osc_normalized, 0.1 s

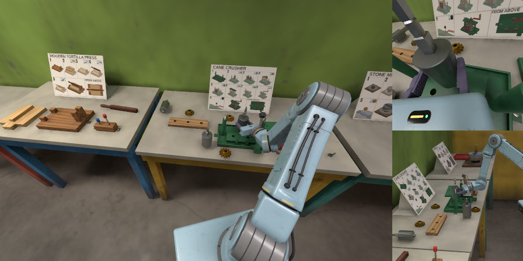R 595 -261 101, 98 6 -17, 6 -100 0, 55. Base. Camera 20 166 696, 69 -16 -71, -22 -97 0

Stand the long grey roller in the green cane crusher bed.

[-0.004, 0.000, -0.004, 0.002, -0.012, 0.000, -0.26, 0.000, 0.000, 0.000]
